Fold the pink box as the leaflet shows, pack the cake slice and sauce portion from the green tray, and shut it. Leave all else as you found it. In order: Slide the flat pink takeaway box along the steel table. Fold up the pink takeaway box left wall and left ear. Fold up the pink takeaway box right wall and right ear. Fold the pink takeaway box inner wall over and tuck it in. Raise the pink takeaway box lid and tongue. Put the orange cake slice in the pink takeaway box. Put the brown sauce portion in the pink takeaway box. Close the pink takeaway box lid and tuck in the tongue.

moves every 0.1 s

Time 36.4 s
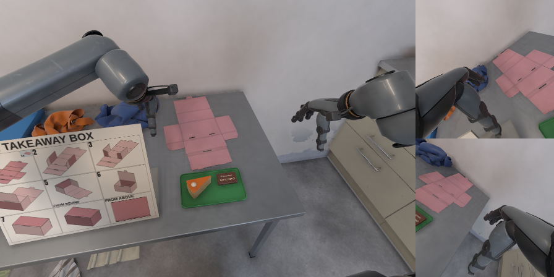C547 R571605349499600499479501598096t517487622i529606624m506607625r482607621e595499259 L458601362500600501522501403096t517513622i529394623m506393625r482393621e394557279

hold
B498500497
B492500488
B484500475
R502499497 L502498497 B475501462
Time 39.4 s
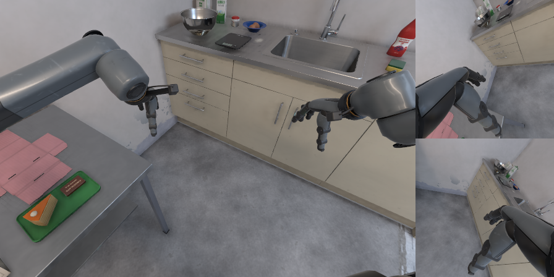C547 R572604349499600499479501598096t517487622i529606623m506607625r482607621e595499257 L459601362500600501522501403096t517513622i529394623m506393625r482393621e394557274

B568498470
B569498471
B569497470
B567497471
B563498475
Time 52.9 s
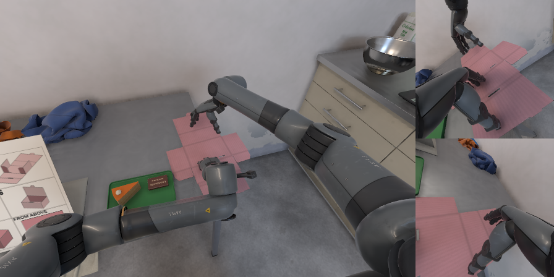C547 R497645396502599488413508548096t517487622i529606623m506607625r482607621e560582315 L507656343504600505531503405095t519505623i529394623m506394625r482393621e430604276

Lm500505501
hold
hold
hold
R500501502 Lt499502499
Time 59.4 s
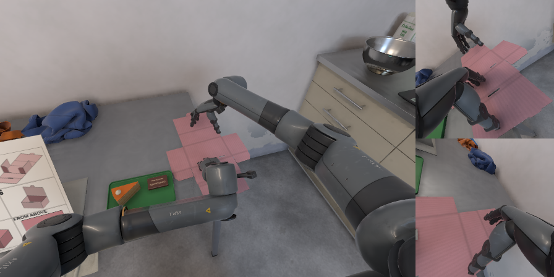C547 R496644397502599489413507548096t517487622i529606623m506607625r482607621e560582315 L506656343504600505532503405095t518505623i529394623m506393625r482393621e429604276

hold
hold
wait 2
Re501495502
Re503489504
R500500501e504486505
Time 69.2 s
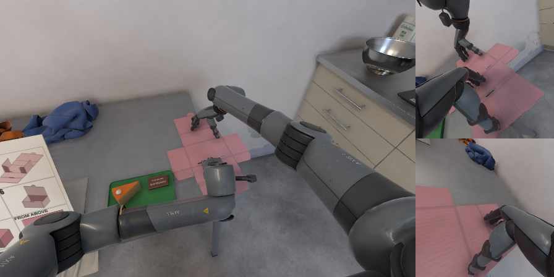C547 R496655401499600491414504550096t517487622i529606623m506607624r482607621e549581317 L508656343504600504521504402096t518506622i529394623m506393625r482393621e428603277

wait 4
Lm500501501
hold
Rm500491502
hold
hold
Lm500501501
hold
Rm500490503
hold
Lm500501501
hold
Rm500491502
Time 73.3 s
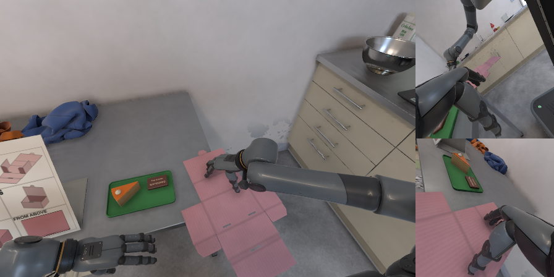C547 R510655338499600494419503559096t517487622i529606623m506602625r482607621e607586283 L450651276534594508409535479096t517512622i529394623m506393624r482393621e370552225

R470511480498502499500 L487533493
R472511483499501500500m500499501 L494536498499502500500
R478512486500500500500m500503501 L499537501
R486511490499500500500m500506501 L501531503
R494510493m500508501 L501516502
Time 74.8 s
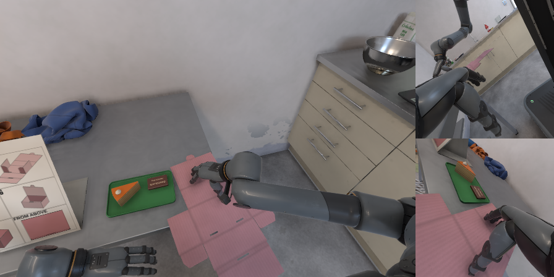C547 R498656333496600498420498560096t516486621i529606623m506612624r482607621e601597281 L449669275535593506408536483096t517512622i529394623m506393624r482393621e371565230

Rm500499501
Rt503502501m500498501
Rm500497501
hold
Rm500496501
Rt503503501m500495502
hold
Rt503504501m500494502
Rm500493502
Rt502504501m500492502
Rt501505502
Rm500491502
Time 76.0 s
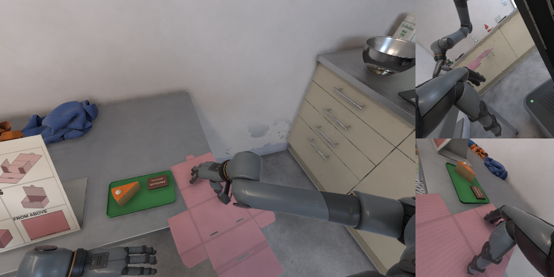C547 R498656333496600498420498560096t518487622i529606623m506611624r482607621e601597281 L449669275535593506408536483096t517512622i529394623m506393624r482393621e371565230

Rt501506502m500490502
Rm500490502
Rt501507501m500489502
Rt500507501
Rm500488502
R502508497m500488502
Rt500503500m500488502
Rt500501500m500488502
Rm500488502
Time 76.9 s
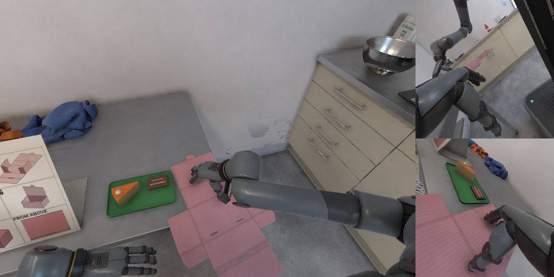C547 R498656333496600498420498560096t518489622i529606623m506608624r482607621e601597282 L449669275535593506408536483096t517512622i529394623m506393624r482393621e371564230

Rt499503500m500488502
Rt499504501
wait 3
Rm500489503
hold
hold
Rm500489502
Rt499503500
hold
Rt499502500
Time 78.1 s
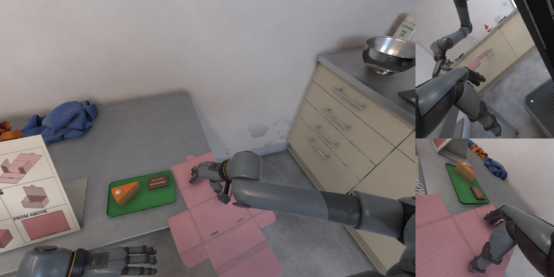C547 R498656333496600498420497560096t517490622i529606623m506606625r482607621e601597281 L449669275535593506408536483096t517512622i529394623m506393624r482393621e371565230

hold
hold
hold
Rm500489501
hold
hold
hold
Rm500491502
hold
hold
hold
hold
hold
hold
Rm500492502
hold
Rm500492501
Rt500502500
hold
hold
Rt500502501m500492502
hold
hold
Rm500493502
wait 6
Rm500494501
hold
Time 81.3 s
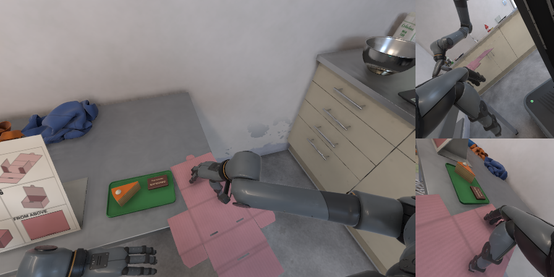C547 R498656333496600498420498560096t517491622i529606623m506606625r482607621e601597281 L449669275535593506408536483096t517512622i529394623m506393624r482393621e371565230

R503509498498501498500
R504509499498503498500
R504509502498506499500t501501500
R505509505497508499500
R506509507497510499500m500495502
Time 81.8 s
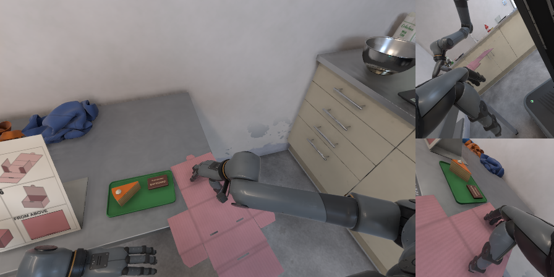C547 R498656335495600498425498566096t518490622i529606623m506605624r482607621e600598281 L449669275535593506408536483096t517512622i529394623m506393624r482393621e371565230

R506509508498510498500m500496502
R506509507498510498500m500497502
R506509506498509498500m500498502
R506509505497507498500m500499501
R505509503497505498500m500499501
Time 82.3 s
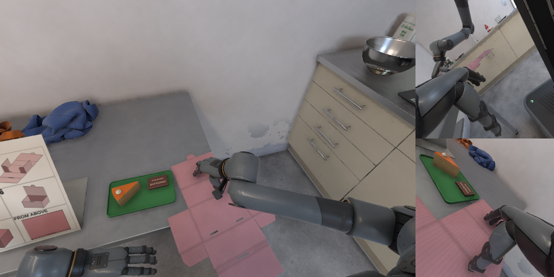C547 R499656338495600499434497575096t518490622i529606623m506605625r482607621e599601279 L449669275535593506408536483096t517512622i529394623m506393624r482393621e371565230

Rt499502500m500499501
Rm500500501
hold
hold
Rm500500501
Rm500501500
hold
hold
hold
hold
hold
Rm500501501
hold
Rm500502500
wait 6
Rm500502501
hold
hold
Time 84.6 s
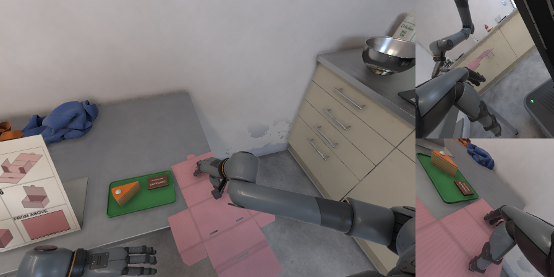C547 R499656338495600499435498576096t518491622i529606623m506607625r482607621e598602279 L449669275535593506408536483096t517512622i529394623m506393624r482393621e371565230

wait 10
Rm500503500
hold
hold
hold
hold
hold
Rm500502500
hold
hold
hold
hold
hold
hold
hold
hold
hold
R503502500
R502497499498499499500e504492505
R500496496498494500500t499498501m500500501
R499497491499488500500t500496500m500498500
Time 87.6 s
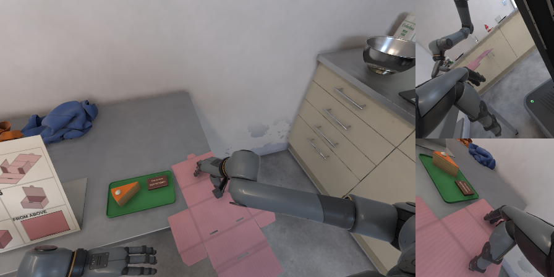C547 R500655336496600497432499574096t517491622i529606623m506609625r482607621e599599279 L449669274535593506408536483096t517512622i529394623m506393624r482393621e371564229

R499499488500485500500t500496500
R499499489500485500500
R499500490499485500500
R499501490499486500500 L503501501
R500503494500491500500 L517504500500497500500
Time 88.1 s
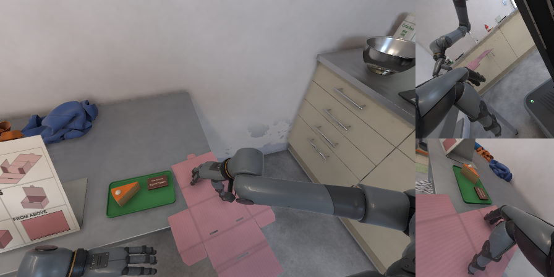C547 R500655331498600496415500553096t517487622i529606623m506607625r482607621e603592283 L449669275535593506408536483096t517512622i529394623m506393624r482393621e371565230

R500506497 L533508499500494500500
R500508499 L539508501500494500500
R500510499499500500500 L536504504501495500500
L527495506501497500500
Rm500500501 L517485505
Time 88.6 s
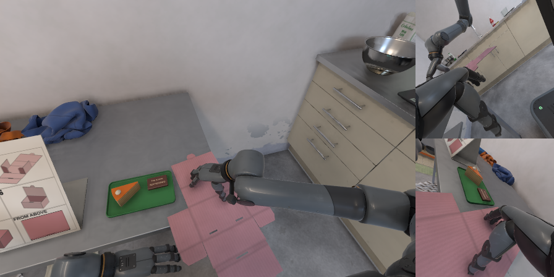C547 R499656331496600498413498550096t517487622i529606623m506607624r482607621e602593283 L466671276534593510410536475096t517512622i529394623m506393624r482393621e373575231

L509476505
L505471503499500500500
L506470504497500500500
L510471506496501499500
Rm500500502 L515474510494502498500
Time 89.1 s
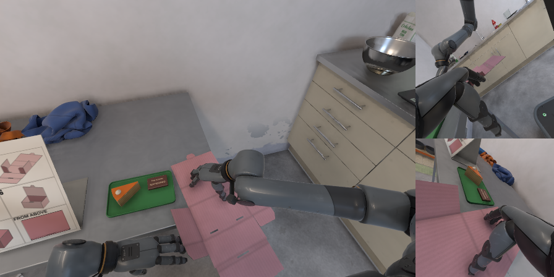C547 R499656331496600498413498550096t516487622i529606623m506607624r482607621e603593283 L471656278534594507410535474096t517512622i529394623m506393625r482393621e372566235

L518477512493503498500
R501509499 L522482513493503498500
Rt502501500m500501501 L524488514493503498500
L526496514495502498500
L526503514497501499500
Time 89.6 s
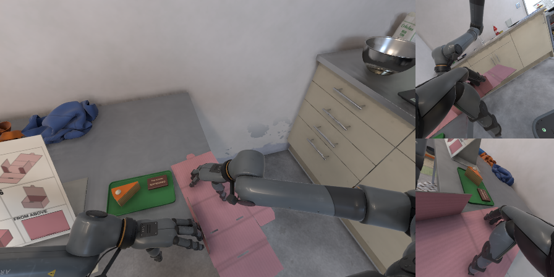C547 R499656331496600499413497549096t517486621i529606623m506607625r482607621e603593283 L483648284538592494410535474096t517512622i529394623m506393624r482394621e376562253

L525510514
L522514513
Rt501502501 L513510508500500499500
L502503501r500498500
L487496491502498500500r500497499
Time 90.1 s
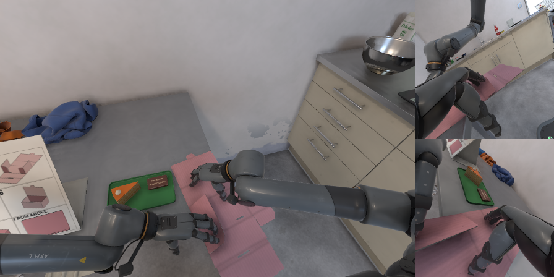C547 R499656331496600499413497549096t517487622i529606623m506607625r482607621e603593283 L492652288539592493410536474096t517512622i529394623m506393624r482394621e381570260

L476492480504496500500r500497499
Rt502503500m500501500 L475498471504495499500t500501500
L481508467505494497500r500501500
Rt502503501m500501500 L491517469505493495500
Rt502505502 L500522473505493495500
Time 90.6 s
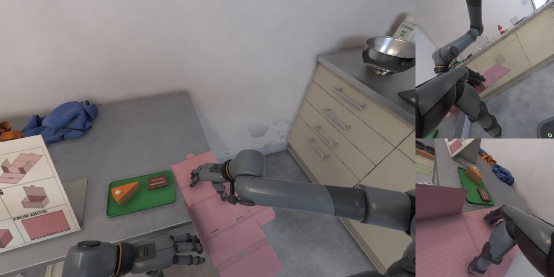C547 R499656331496600498413497549096t517487621i529606623m506608624r482607621e603593283 L482654275542590505415542469096t517513622i529394623m506393624r482393621e373575231

Rt502506502 L508523480506492496500
L513522486507492498500
Rm500500501 L509515493505494499500
L503506498
Rt501503500
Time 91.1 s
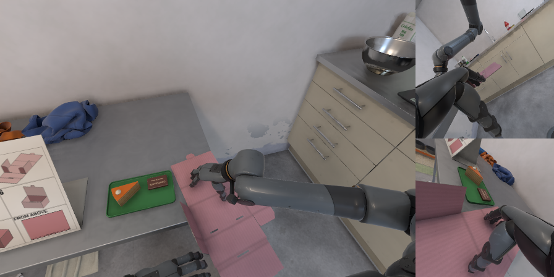C547 R499656331496600498413498549096t518489622i529606623m506608624r482607621e602593284 L486662268545588518420548464096t517513622i529394623m506393624r482393621e380590210

hold
Rm500499501
L500500501
Rt501504501
Rm500498502 L501500501
hold
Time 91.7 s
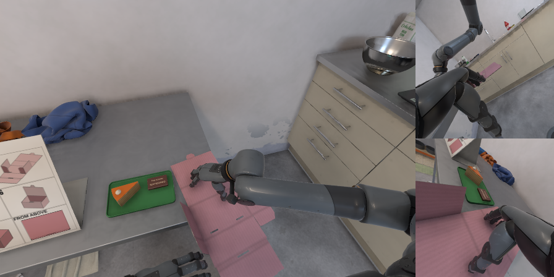C547 R499656331496600498413498549096t518489621i529606623m506608624r482607621e603592283 L487662268545588518420548464096t517513622i529394623m506393624r482393621e380590210

Rt500504501
L499500501
hold
Rm500498501
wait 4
Rm500498500
hold
hold
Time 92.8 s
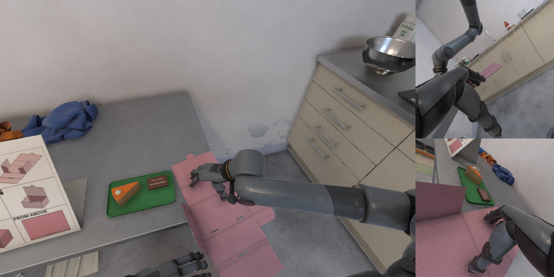C547 R499656331496600498413498550096t518489622i529606623m506608624r482607621e603593283 L487662268545588518420548464096t517513622i529394623m506393624r482393621e380590210

hold
hold
Rt499504501m500497502
hold
hold
hold
hold
Rt500503501
hold
hold
Rt499503500
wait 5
Rm500497501
hold
hold
Rt500502501
hold
Rm500496502
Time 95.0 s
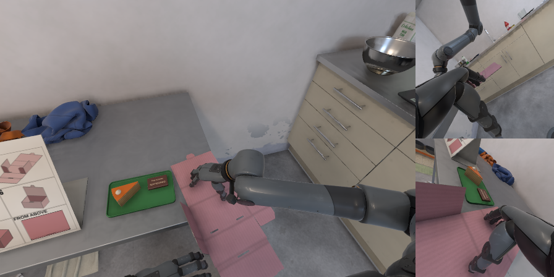C547 R499656331496600498413498550096t517489622i529606623m506607624r482607621e603593283 L487662268545588518420548464096t517513622i529394623m506393624r482393621e380590210

hold
hold
Rt500503500m500497501
hold
hold
Rm500497501
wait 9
Rm500496502
hold
hold
hold
hold
Rm500496501
hold
hold
hold
hold
hold
hold
hold
hold
Rt501502501
hold
hold
hold
hold
hold
Rt500503501
hold
Rt500503500
Rt500502500
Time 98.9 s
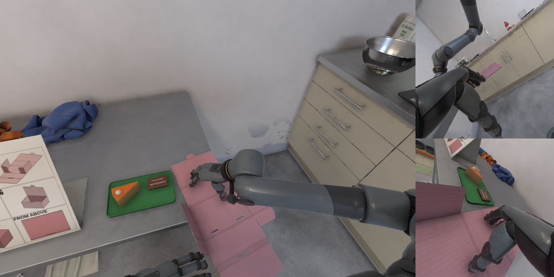C547 R499656331496600498413498550096t517490622i529606623m506607624r482607621e603593283 L487662268545588518420548464096t517513622i529394623m506393624r482393621e380590210

Rm500497502
hold
hold
hold
Rm500497501
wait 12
Rm500498501
hold
hold
hold
hold
hold
hold
hold
Rm500498500
hold
L502500502
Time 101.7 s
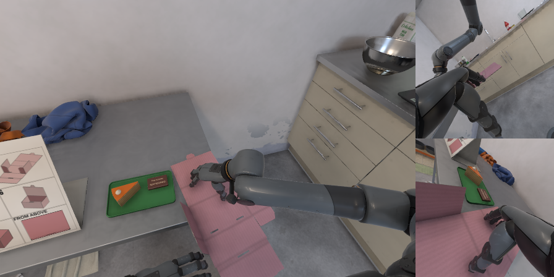C547 R499656331496600498413498550096t517490622i529606623m506607624r482607621e603593284 L487662268545588518420548464096t517513622i529394623m506393624r482393621e380590210

Rm500497501 L506500505500499500500
L508500506
Rm500497502 L508500506500499500500
L509499506500499500500
L509499506
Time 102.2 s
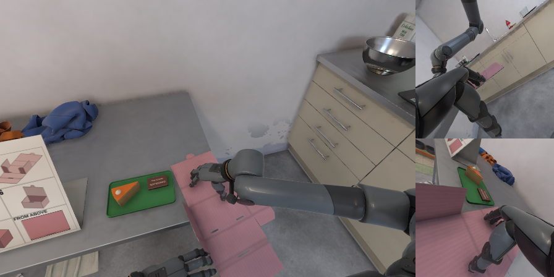C547 R499656331496600498413498550096t517490622i529606623m506607624r482607621e603593284 L491662271544588519421548463096t517513622i529394623m506393624r482393621e382593211

L509498508501500501500
L508498511502500503500r500499500
L508496514501500507500r500498500
L506493515499499512500r500497500
L503490515497499516500r500496499
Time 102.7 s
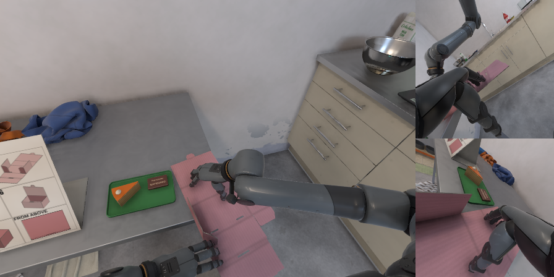C547 R499656331496600498413498550096t517490622i529606623m506607624r482607621e603593284 L495660276535592520416540463096t517513622i529394623m506393624r482395622e383596219

Rm500497502 L501489513496499518500
L500489513495499517500r500496499
L498490514493499516500
L495491515491499513500
Rt501502500 L493492516489499510500
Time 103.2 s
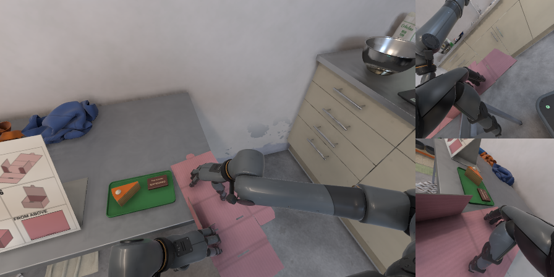C547 R499656331496600498413498550096t517490622i529606623m506607625r482607621e602593284 L493655282506599510409510459096t517513622i529394623m506393624r482391621e383593242

L497494517488499506500
L508496518490499503500r500501500
Rt500500501m500496501 L510496520490499501500
L502494526489499501500r500502500
L491494531489499501500
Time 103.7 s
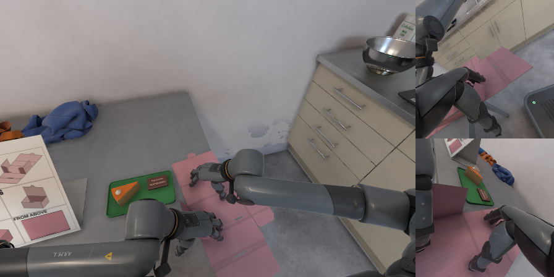C547 R499656331496600498413498550096t518492622i529606623m506607625r482607621e602593284 L494652291499600491409495458096t517513622i529394623m506393624r482392621e387586259

L484494533490499501500
L480498530492500500500
Rm500497500 L479503525
Rt500500499 L483510517
L492515508
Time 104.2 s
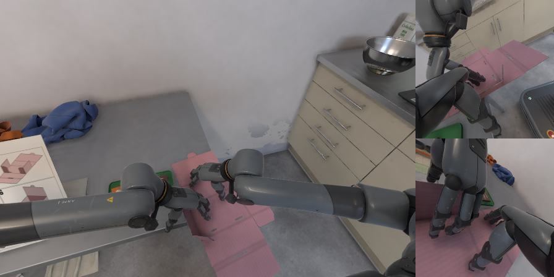C547 R499656331497600498413498550096t518491622i529606623m506607624r482607621e602593284 L485652304499598480409491459096t517513622i529394623m506393624r482393621e387577265

L498514502
Rt500502501 L499510500
Rm500496502 L499509500499499502500m500498501
hold
Lm500497501
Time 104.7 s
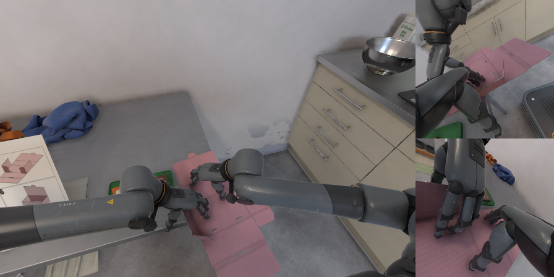C547 R499656332497600498413498550096t517492622i529606623m506608624r482607621e602593284 L485654305501599483409494458096t517513622i529394623m506395624r482393621e387578264

L498508500
Lm500496501
Lm500495501
Rt500500499m500495502
Lm500495501
Rt501500500 Lm500494501
Rm500495501
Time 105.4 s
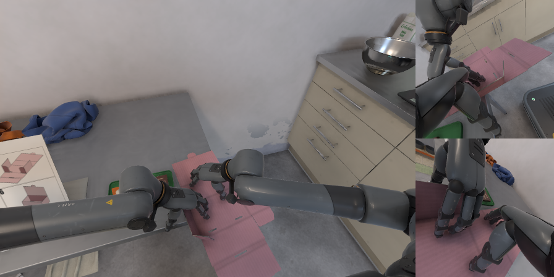C547 R499656332496600498413498550096t517492622i529606623m506608625r482607621e603593284 L485654305501599483409494458096t517513622i529394623m506395625r482393621e386578264

hold
Lm500493500
Rm500495501
hold
Lm500492499
hold
hold
Lm500492499
hold
Lm500491499
hold
hold
hold
hold
Lm500490498
hold
hold
hold
Lm500491499
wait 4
Rt502500500 Lm500492500
hold
hold
hold
Rm500494502 Lm500491499
hold
hold
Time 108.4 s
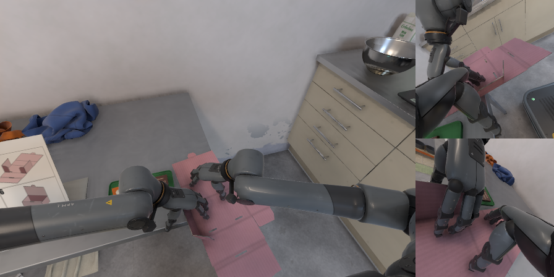C547 R499656332497600498413498550096t518491622i529606623m506607625r482607621e603593284 L485654305501599483409494458096t517513622i529394623m506393624r482393621e386578264

hold
hold
hold
hold
hold
hold
Rm500495501
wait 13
Lm500491498
hold
Rt501501500
Lm500491499
hold
hold
Lm500492500
Rm500494501
R503508499
R512495499498496500500
R524477499500490502500
R537473502501487504500t499497501m500499501
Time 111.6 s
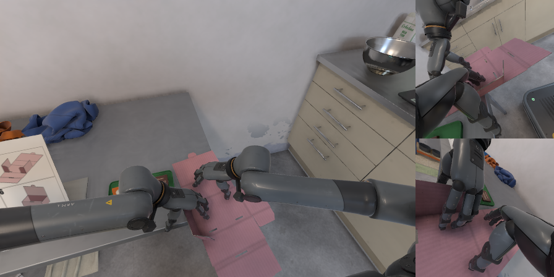C547 R504652331496600498410497543096t518492622i529606623m506602625r482607621e608585284 L485654305502599483409494458096t517513622i529394623m506392625r482393621e387578264

R548484501501486504500t499496500m500504499
R553493502501487504500t499496500m500505499 Lm500493499
R553496502501489504500e516452485
R554496503501489504500e513469479 L499508503497500504500
R555496502501488504500e511480477 L497508508497501504500
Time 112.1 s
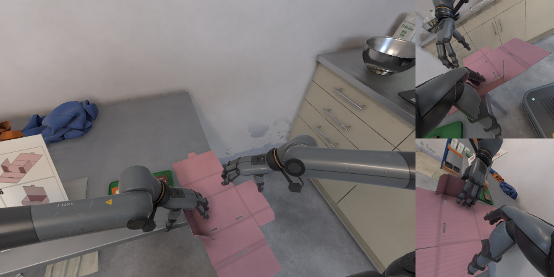C547 R530646331489599500403489522096t517487622i529606623m506607625r482607621e619559276 L485654305501599483409494458096t517513622i529394623m506390624r482393621e387578264

R554497503501486504500e508487483 L494508515497502505500m500495500
R551500506501486504500e505495490 L491507523497503505500m500498501
R543505510500485505500e501509497 L488506530496503506500m500501501
R535510514499483505500 L486506534496503506500m500504502
R529515516498482505500 L486507534497502506500m500507502r500502501
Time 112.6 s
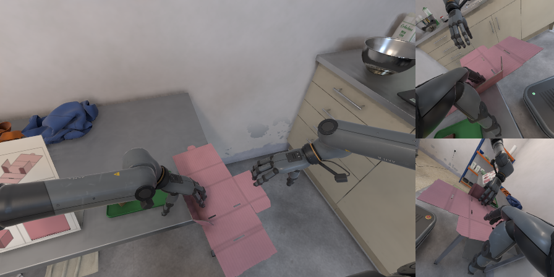C547 R554647334480598498402480494096t517487622i529606623m506607625r482607621e620561272 L481654317497598481407490465096t517513622i529394623m506384623r482392621e390575271

R527516517498482505500 L486507532497501505500m500509502
R526516516498482504500 L488508527m500511503
R524517516498482504500 L491508520m500511503
R520521515498483504500 L493509512m500511502
R514528514498485503500 L494509506m500510502r500499500
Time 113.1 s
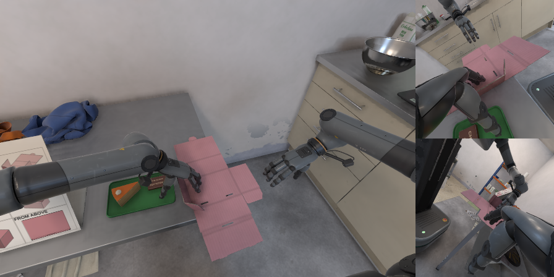C547 R567656341473595488411470464096t517487622i529606623m506607625r482607621e611579282 L477654329496598481406489467096t517513622i529394623m506389624r482394621e394575276

R507534513498487502500 Lm500510502
R501537512498488501500e459522535
R499528508499491501500 Lm500510502r500499500
R499513504 Lr500498499
hold
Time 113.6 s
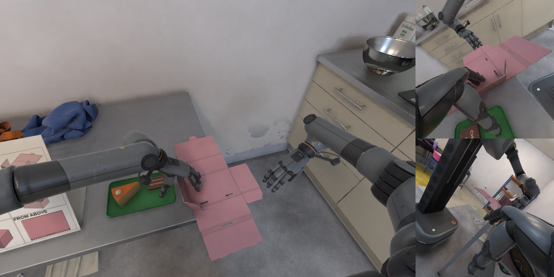C547 R569669345471594482421466450096t517487622i529606623m506607625r482607621e595588295 L477653329496598481406489467096t517513622i529394623m506392624r482394621e394575275

Lm500510503
hold
R492506495499502499500 Lm500510503
R480512485499505499500 Lr500501500
R475508481
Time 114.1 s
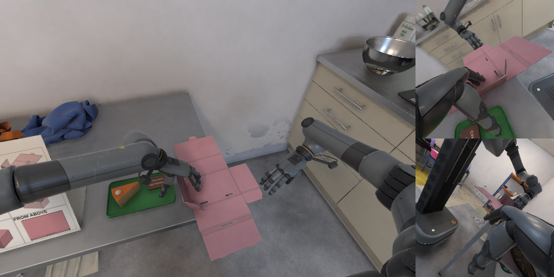C547 R565672342472594482418467453096t517487622i529606623m506607625r482607621e598589292 L477653330496598481406489467096t517513622i529394623m506392624r482393621e394575275

R478496486500502500500
R484484494
R492475499e515484494 Lm500510502
R493470500499500500500e513482497
R490469499497499499500e509484499 Lm500508502
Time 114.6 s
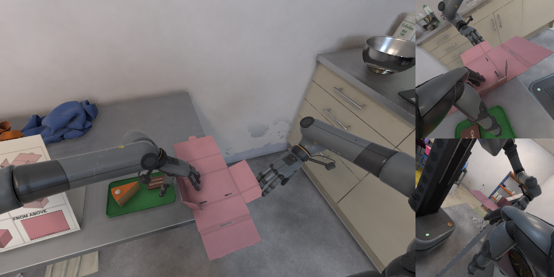C547 R558662338472594483417467454096t517487622i529606623m506606625r482607621e606583287 L477653330496598481406489466096t517513622i529394623m506394625r482393621e394574275

R485471498495498498500
R480474497494498497500 Lm500507502
R476479495493498497500m500501500
R473485494493497497500
R470492493494497497500 Lm500507502
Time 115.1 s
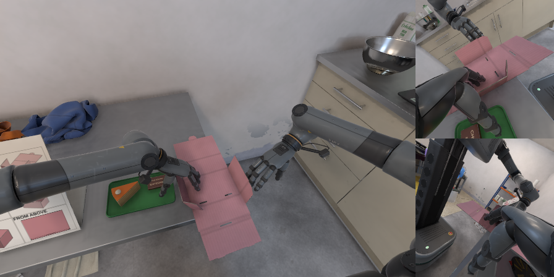C547 R547649335478593472418467454096t517487622i529606623m506607625r482607621e606579289 L477653330496598481406489466096t517513622i529394623m506394625r482393621e394574276

R470500492496498498500
R470508492 Lm500506502
R473514492499500500500e492508504
R481513494
R492507499r500502500
